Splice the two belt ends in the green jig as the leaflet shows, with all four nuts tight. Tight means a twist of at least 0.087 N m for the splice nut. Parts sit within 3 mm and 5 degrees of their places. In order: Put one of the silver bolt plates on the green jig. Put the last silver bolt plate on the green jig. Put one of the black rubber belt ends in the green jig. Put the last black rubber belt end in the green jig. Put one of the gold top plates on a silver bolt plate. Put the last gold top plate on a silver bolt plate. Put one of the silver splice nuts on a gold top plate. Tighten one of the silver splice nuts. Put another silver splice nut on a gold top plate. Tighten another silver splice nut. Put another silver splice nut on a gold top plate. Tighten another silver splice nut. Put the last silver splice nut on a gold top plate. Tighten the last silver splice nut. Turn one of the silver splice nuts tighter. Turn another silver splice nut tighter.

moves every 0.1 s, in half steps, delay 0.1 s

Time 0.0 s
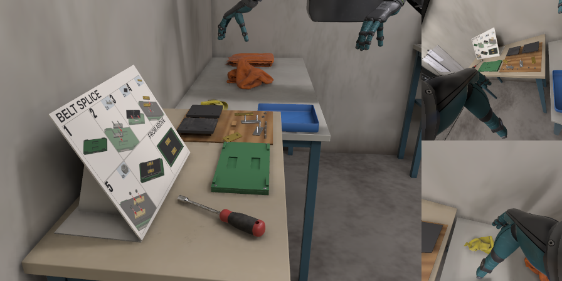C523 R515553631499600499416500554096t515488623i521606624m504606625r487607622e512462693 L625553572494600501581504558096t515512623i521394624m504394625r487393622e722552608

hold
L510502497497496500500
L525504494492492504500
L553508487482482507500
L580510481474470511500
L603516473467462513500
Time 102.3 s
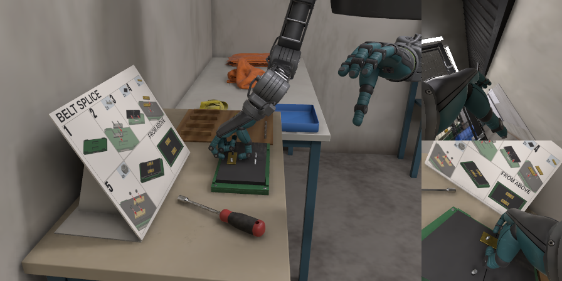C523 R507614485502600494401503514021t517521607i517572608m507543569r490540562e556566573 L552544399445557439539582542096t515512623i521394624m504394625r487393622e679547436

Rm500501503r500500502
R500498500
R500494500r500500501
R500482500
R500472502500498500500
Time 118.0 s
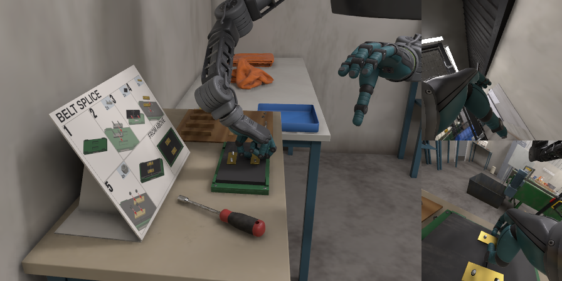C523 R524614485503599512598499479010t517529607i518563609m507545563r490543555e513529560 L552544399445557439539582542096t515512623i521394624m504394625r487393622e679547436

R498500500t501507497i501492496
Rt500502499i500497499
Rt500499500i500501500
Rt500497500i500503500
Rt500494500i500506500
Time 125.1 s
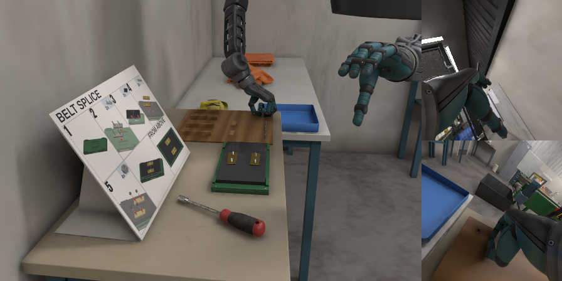C523 R540619582499600500597501475000t518534606i519555608m507544567r490541559e524505644 L552544399445557439539582542096t515512623i521394624m504394625r487393622e679547436

R500454500t500505498m500500497r500501498
R500452500
R502460500
R500476500
hold
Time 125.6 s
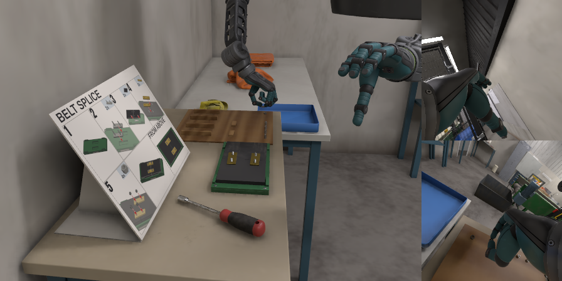C523 R540609582499600500597501475000t518534606i519555608m507544563r490542556e527499648 L552544399445557439539582542096t515512623i521394624m504394625r487393622e679547436

R500500500
hold
hold
R495500487500496500500
R490498471498494500500
R481496445498490500500
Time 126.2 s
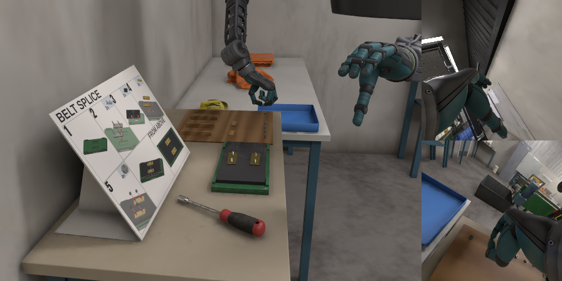C523 R539609581499600500597501477000t518534606i519555608m507544563r490542556e527499648 L552544399445557439539582542096t515512623i521394624m504394625r487393622e679547436

R473494426498486500500e456530452
R467492407498482502500e446538435
R463492399498480502500
R465494395498480502500
R462494393496480501500
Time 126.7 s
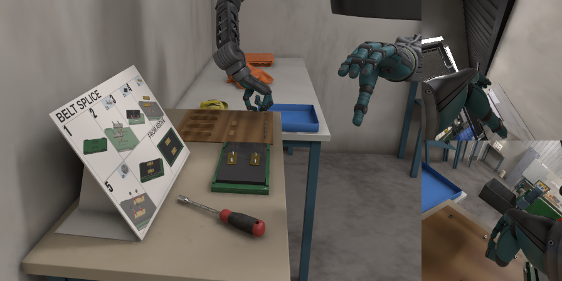C523 R533607562498600498599501488000t518535606i519555608m507544563r490542556e516508635 L552544399445557439539582542096t515512623i521394624m504394625r487393622e679547436

R460494394496480503500
R461496396496480503500
R463498395498482502500
R462500393496482501500
R462498393496480501500
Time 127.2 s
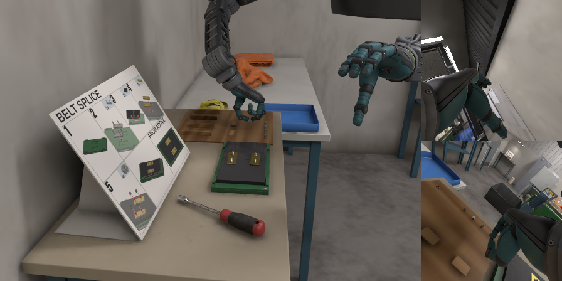C523 R523606533498600496600502507000t518535606i519555608m507544563r490542556e506517612 L552544399445557439539582542096t515512623i521394624m504394625r487393622e679547436

R460498394496480503500
R460496394496480503500
R460496394496480503500
R463498397496482503500
R465502405498484502500
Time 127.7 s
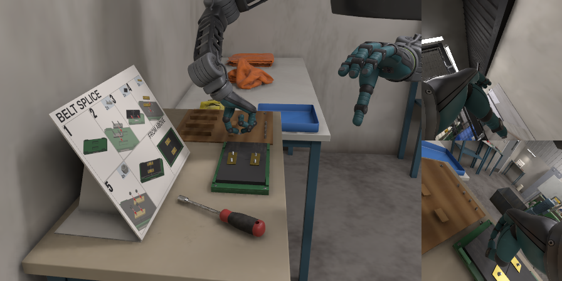C523 R514605506499600492597503524000t518535606i519555608m507544563r490542556e504522584 L552544399445557439539582542096t515512623i521394624m504394625r487393622e679547436

R473510428498486502500
R481516449498490502500
R489520474
R496518491
R498512498
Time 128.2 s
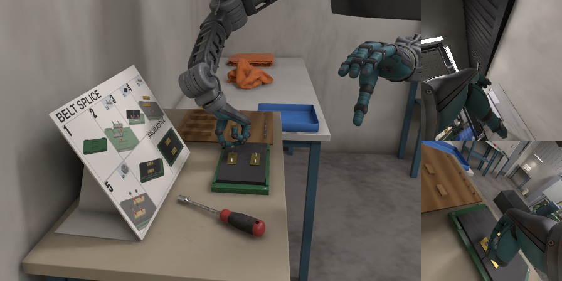C523 R510608491499600491595504532000t518535606i519555608m507544563r490542556e509524563 L552544399445557439539582542096t515512623i521394624m504394625r487393622e679547436

hold
hold
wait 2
R500500502
R501504504
hold
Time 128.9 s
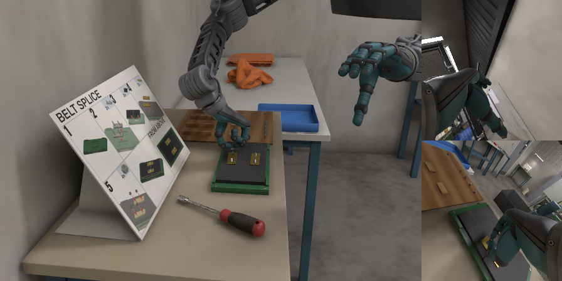C523 R509609491498600491595504532000t518535606i519555608m507544563r490542556e509524562 L552544399445557439539582542096t515512623i521394624m504394625r487393622e679547436

R501506504
hold
R500504500
hold
R500504500
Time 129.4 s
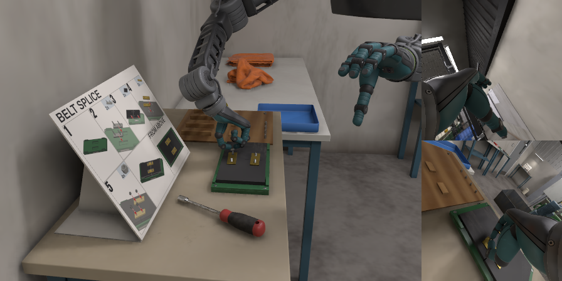C523 R509610492498600491595504532000t518535606i519555608m507544563r490542556e509525562 L552544399445557439539582542096t515512623i521394624m504394625r487393622e679547436

R500504500
R500506500
hold
R500504500
R500500500
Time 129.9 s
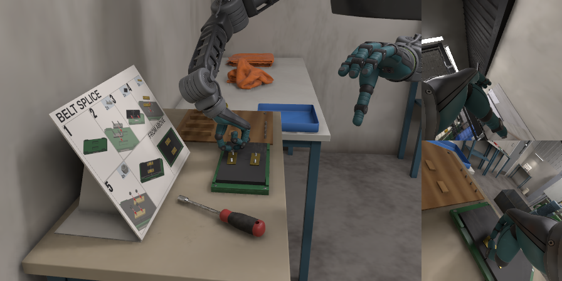C523 R509611492499600491595504532000t518534606i519555608m507544563r490542556e510525562 L552544399445557439539582542096t515512623i521394624m504394625r487393622e679547436

hold
hold
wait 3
R500498502
R498494502
R498492502
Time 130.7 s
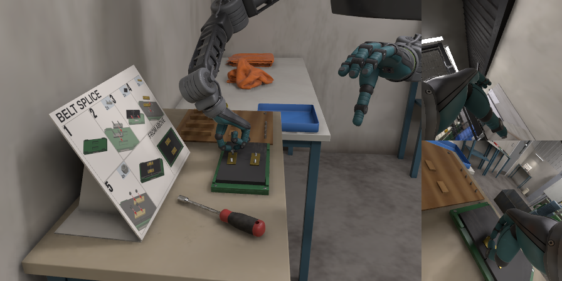C523 R509611492498600491595504532000t518534607i519555608m507544563r490542556e510525562 L552544399445557439539582542096t515512623i521394624m504394625r487393622e679547436

hold
hold
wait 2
R500502500
R500504500
hold
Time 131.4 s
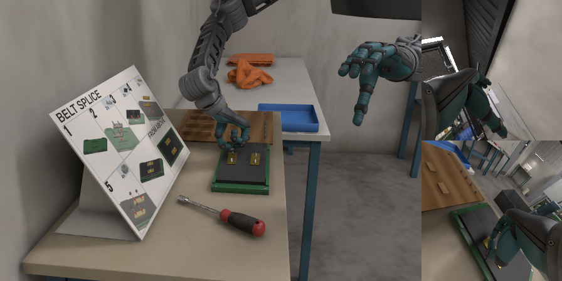C523 R509610492498600491595504532000t518534607i519555608m507544563r490542556e509525563 L552544399445557439539582542096t515512623i521394624m504394625r487393622e679547436

R500504500
R500504500
R500506500
hold
R500504500
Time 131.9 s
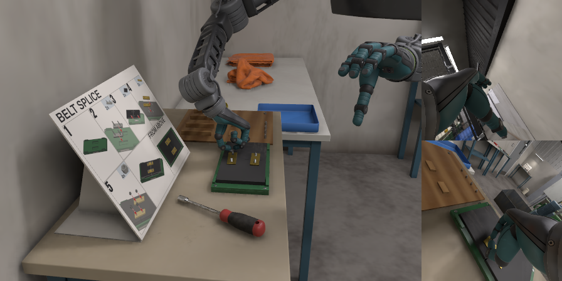C523 R509611492499600491595504532000t518534607i519555608m507544563r490542556e510525562 L552544399445557439539582542096t515512623i521394624m504394625r487393622e679547436

R500500500
hold
R500498500
hold
hold
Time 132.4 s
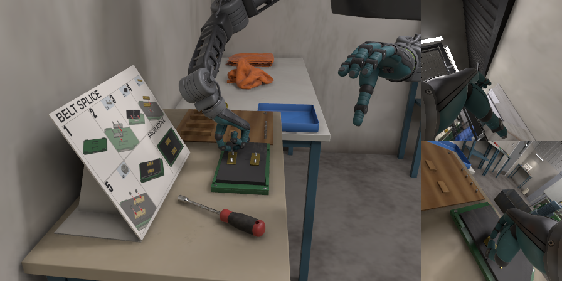C523 R509611492498600491595504532000t518534607i519555608m507544563r490542556e510525562 L552544399445557439539582542096t515512623i521394624m504394625r487393622e679547436

hold
Rt501507497i501494496m500501500r500501500e497492496
Rt502508497i502493496e492480491
R500500500i502492495e489468486
Rt501509496e489464484
R500500502500500498500e490464482
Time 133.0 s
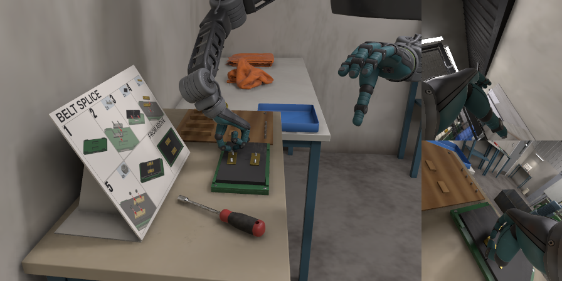C523 R509611492498600491595504532000t518534607i520554607m507545563r490543556e508522561 L552544399445557439539582542096t515512623i521394624m504394625r487393622e679547436

Ri500493496e492464481
R498500502e494464479
R498500500500502500500e496466478
R498504498502514500500t501510494i501495498m500500499e498486492
R499508496502530498500
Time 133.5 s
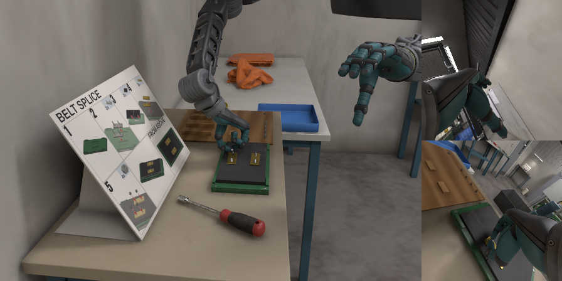C523 R509611492499600491595504531000t518534608i519552605m507545563r490543556e507513556 L552544399445557439539582542096t515512623i521394624m504394625r487393622e679547436

R502508498499560494500
R500504498498592492500i500497501
R498502500498612490500
R498500500498616490500
R498500500498616490500t500509495m500500501
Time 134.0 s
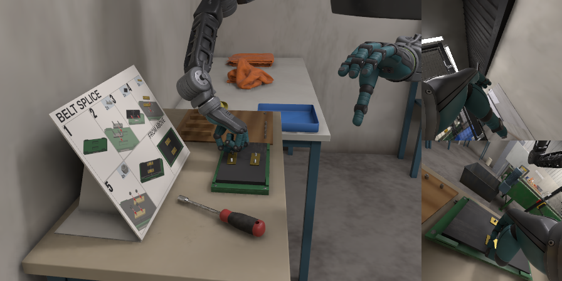C523 R509612491498600492593499464000t518534608i520548603m507545562r490543556e503513569 L552544399445557439539582542096t515512623i521394624m504394625r487393622e679547436

R498500500496618491500
R498502500496616491500i500499502m500500502r500499501
R502502500496610491500t501508495i500498501
R500502500496602491500e491410435
R496502503496592493500t501509495i500497500e500430427
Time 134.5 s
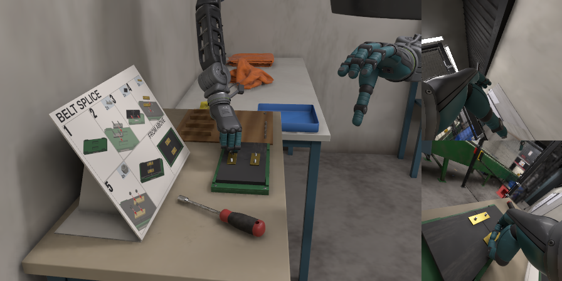C523 R508612491498600492523492403000t517537607i520548604m507545564r490542557e498502581 L552544400445557439539582542096t515512623i521394624m504394625r487393622e679547436

R493502504499586496500t501510495m500500499r500501499e505464444
R494502501499592496500e504506479
R498504500499604494500i501496499e502548512
R504504501498612492500e507592535
R506502499500616490500t502511494e516608527
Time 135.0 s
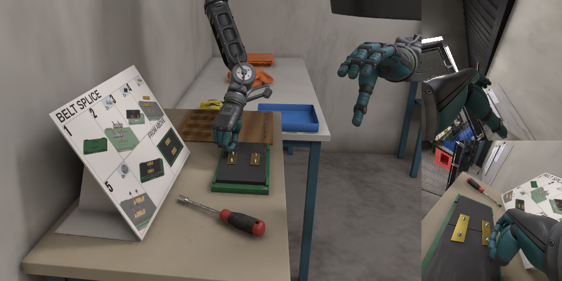C523 R507612492498599490443491418000t517537607i521548605m507545563r490543556e498496573 L552544400445557439539582542096t515512623i521394624m504394625r487393622e679547436

R508502500500616490500t502509496i498498500
R508502498498616490500t503507497i498500501m500500501r500499501e529576460
R507502494498616492500t504507497i499498500m500500502e531562443
R509502494498616492500t505508496e537562440
R509502492498616492500t505509496i501496499e541560441
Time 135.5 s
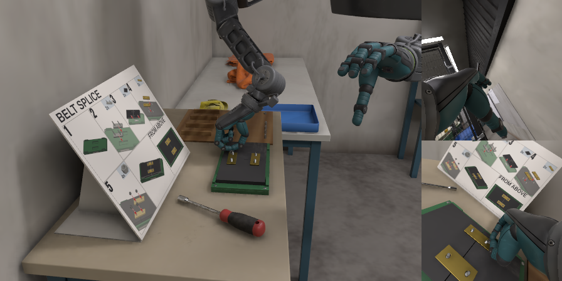C523 R507612493498600491400499505000t513538606i520549606m507545564r490542557e504517572 L552544400445557439539582542096t515512623i521394624m504394625r487393622e679547436

R508502490498614490500t505509496m500500499e542554445
R508502488499584494500i500495498r500501499
R506502489499542496500m500500498
Rt506506497
Ri501494497
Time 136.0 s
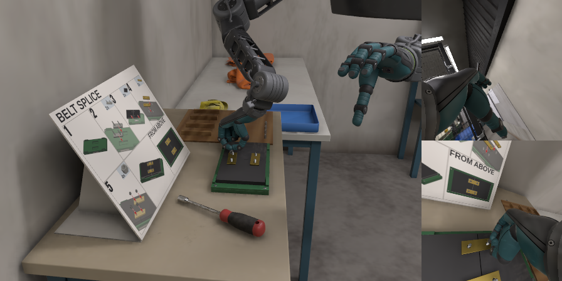C523 R508612493499600491426505567000t512542605i520549606m507545563r490543556e511527562 L552544399445557439539582542096t515512623i521394624m504394625r487393622e679547436

hold
R501504496500496500500i501495497
R501504494498484500500t505501499i499500499m500499503r500499503
R502502491496464503500t504495501i498507501m500498507r500499505
R501502494499430504500t503491502i497511502m499499507r500497507e477472527
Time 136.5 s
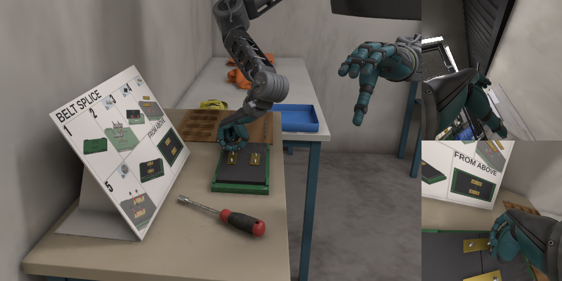C523 R508612492499600491423505564000t514542605i521549606m507544564r490543557e511527562 L552544399445557439539582542096t515512623i521394624m504394625r487393622e679547436

R498500498500400508500t502493502i498510502m499500506r500498507
R496500501502384510500t501495501i498508502m500500503e461444551
R498502502502382510500i499505501m500500502
R500500498500382510500i499503501m500500502e468440555
R500500498500382508500i500500501m500500502
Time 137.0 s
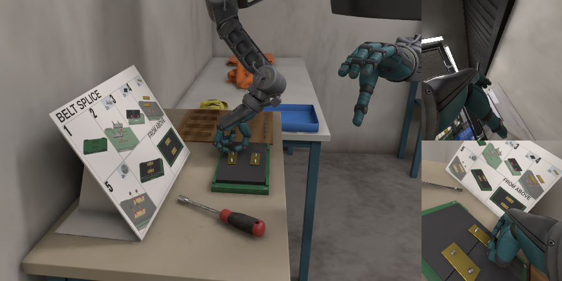C523 R508612491498600491401497488004t517533607i518562608m506543572r490540566e504517571 L552544399445557439539582542096t515512623i521394624m504394625r487393622e679547436

R500498498500382508500i500499500e484466573
R500498498500382510500e489474569
R500498498500382510500i500499499
R497498495500382510500
R497498495500384510500
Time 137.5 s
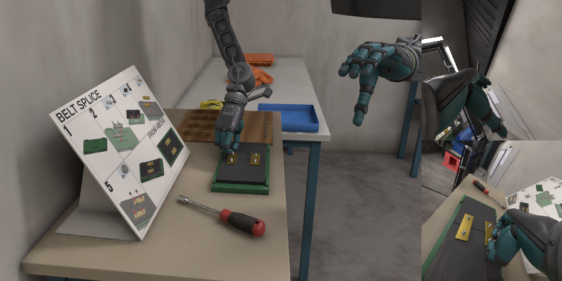C523 R508612491498600491458491410005t518533607i518562608m506543574r490540566e499507585 L552544399445557439539582542096t515512623i521394624m504394625r487393622e679547436

R499498494500384510500
R499498496502382510500e501474443
R499498496502382510500
R504500499504382509500e511526451
R505500497502382510500e516546450
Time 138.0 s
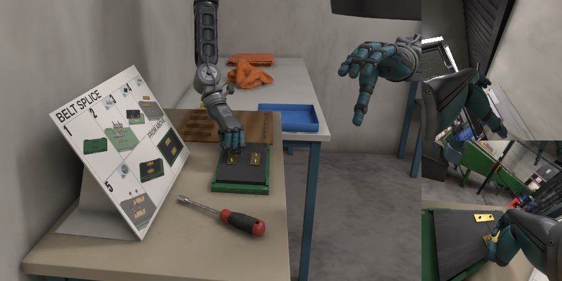C523 R508612490497599489563494423005t518533607i518562608m506543574r490540566e498499575 L552544399445557439539582542096t515512623i521394624m504394625r487393622e679547436

R504504499504382511500e523546434
R502504500504382511500
R504504499504382511500e535528411
R504502497502394510500e534530428
R504502497503436505500
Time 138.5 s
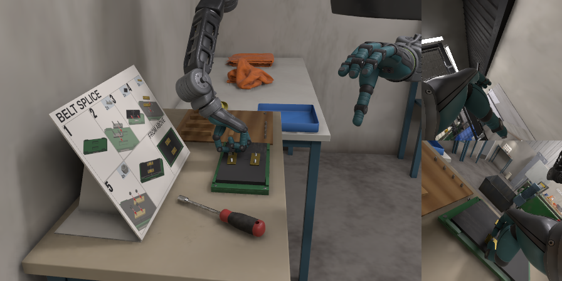C523 R509612491498599490599503513005t518533606i518562608m506543574r490540566e504508558 L552544399445557439539582542096t515512623i521394624m504394625r487393622e679547436

R502500498502476502500
hold
hold
hold
hold
R502500500t500504500i501495500
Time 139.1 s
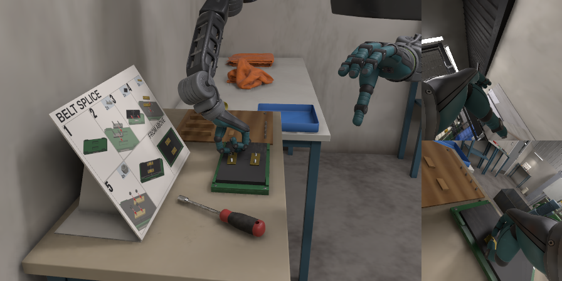C523 R509612491499600490595504531005t518533606i518562608m506543574r490540566e507511553 L552544399445557439539582542096t515512623i521394624m504394625r487393622e679547436

R504498501e497508507
Ri501495500e498512511
R502500502502502498500t500502500i500495500
Ri500495500
R500500498500504500500t500502500i501495500
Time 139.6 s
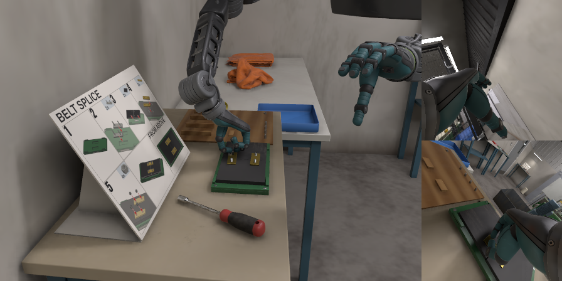C523 R510612491499600491595504531000t518537606i519556608m506543574r490540566e507512554 L552544399445557439539582542096t515512623i521394624m504394625r487393622e679547436

R500500498500510500500t500499499i500499499
R500500498500522498500t500501498i501497497m500501498r500500499
R498502498499558494500t500502498m500500497r500500497
R498500498498592492500t500505498i501494497m500500497
R496500503498612490500t500506498m500500497r500500497
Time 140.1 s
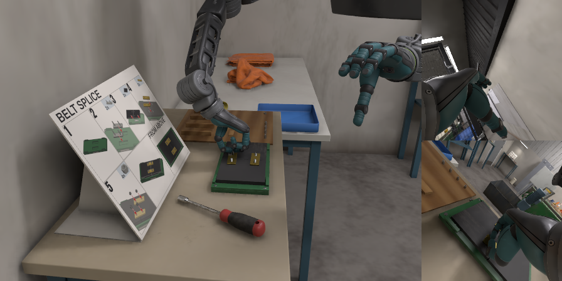C523 R509612490499600491600501503000t518537605i520553607m506543572r490540564e506512558 L552544399445557439539582542096t515512623i521394624m504394625r487393622e679547436

R498500500498616490500m500500497r500500497
R498502500498618490500t502507497i501493497m500500497
R498502500498618488500t503508496m500500497r500500497
R498502502496616491500m500500497r500501497
R498504502496612491500
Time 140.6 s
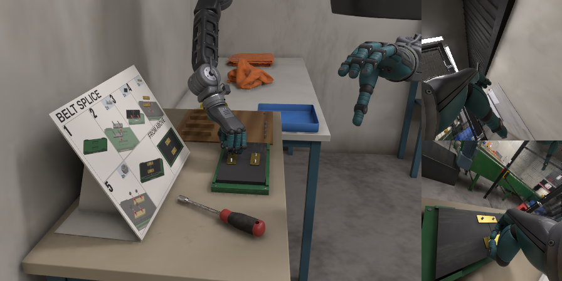C523 R508612490498600492564495424000t516537606i519552608m507544567r490540560e500509580 L552544399445557439539582542096t515512623i521394624m504394625r487393622e679547436

R498502502496612491500i501493496m500500497r500501498e492414442
R495502503496616491500
R495502505498618492500e505474446
R499502504498618492500m500501499r500501499e505534493
R505502503500616492500e507584525
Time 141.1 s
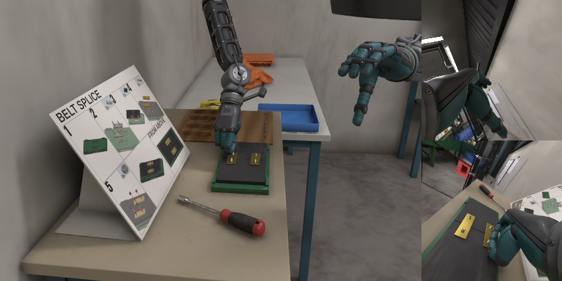C523 R508612490498599489471489405000t517536606i519551608m507544564r490542557e499494571 L552544399445557439539582542096t515512623i521394624m504394625r487393622e679548436

R506502501500616490500e517618535
R506502501500616490500
R506502499500616490500
R507502496500616490500
R507502496498618490500e540564443
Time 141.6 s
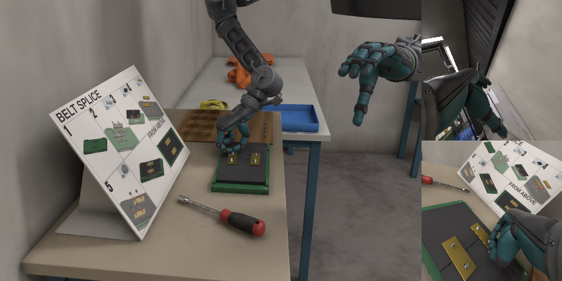C523 R508612491498600490401497484000t516536606i519551608m507545563r490542556e503516574 L552544399445557439539582542096t515512623i521394624m504394625r487393622e679547436

R507500494498618490500e541556441
R505500495498614492500e542550443
R505500495501580494500
hold
R501500496500508500500
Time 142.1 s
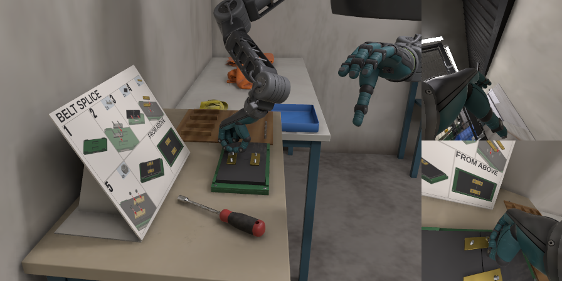C523 R509612492498600491422505563000t516537606i519552608m507545563r490542556e512529562 L552544399445557439539582542096t515512623i521394624m504394625r487393622e679548436

hold
hold
R501502496500496498500t503505497i501496498
R499502496498486500500t500501500i500499500
R499500496498462502500t500498500i500502500
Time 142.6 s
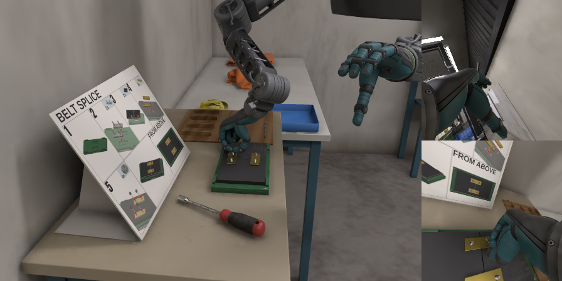C523 R509612492499600491424505565000t517537606i519552608m507545563r490542556e512529562 L552544399445557439539582542096t515512623i521394624m504394625r487393622e679547436

R497500496499426506500t499496501i499504500e473468530
R498498498502398508500t500494500i499508499m500500502r500499501
R496498503502386510500t501497500i499508500m500499506r500499505e462446553
R496500503502384510500i499505500m500498507r500499505
R496500501502384510500t501501500i500501500m500499507r500499506e467438558
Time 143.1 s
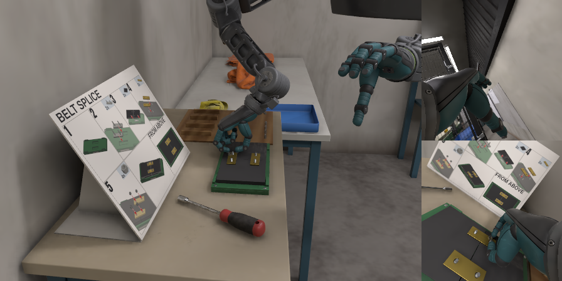C523 R508612491498599490400498496005t517532606i518561608m507544567r490541559e506521570 L552544399445557439539582542096t515512623i521394624m504394625r487393622e679547436

R498500500502384510500m500500505r500499505
R498500498502382508500m500500502r500499504
R500500500502382508500m500501502e488464560
R498498498500384510500r500500501
R498500498500384510500
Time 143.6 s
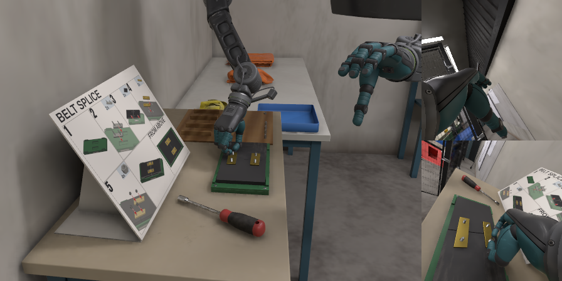C523 R508612491498600491451491413004t517533606i518561608m507543573r490540565e500509584 L552544399445557439539582542096t515512623i521394624m504394625r487393622e679547436

R497500495500384508500
R497498495500384508500
R497498496502384510500
R499500496502384510500e507494435
R503500493502382510500e512528449
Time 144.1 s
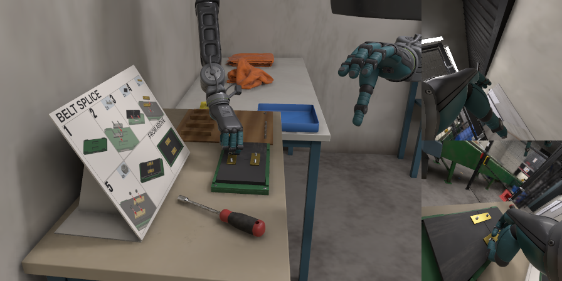C523 R508612491497599490539491408005t517533606i518561608m507544574r490540566e498498577 L552544399445557439539582542096t515512623i521394624m504394625r487393622e679547436

R504502499504382509500e517552454
R504502501504382511500
R502502500504384511500e531538420
R503504495502384512500
R504504497502400510500e534532434
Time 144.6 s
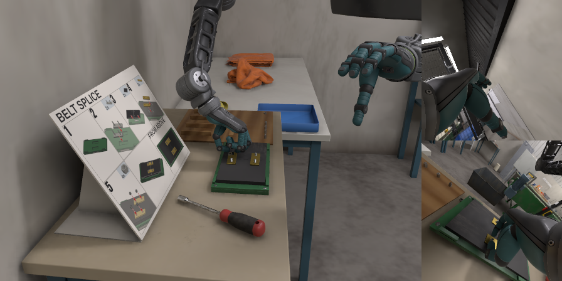C523 R509612491498599490600501495005t517533606i518561608m507544574r490540566e503507562 L552544399445557439539582542096t515512623i521394624m504394625r487393622e679547436

R504502497503440505500
R502502498502480502500
Rt500499501
hold
Rt500502501i500497500
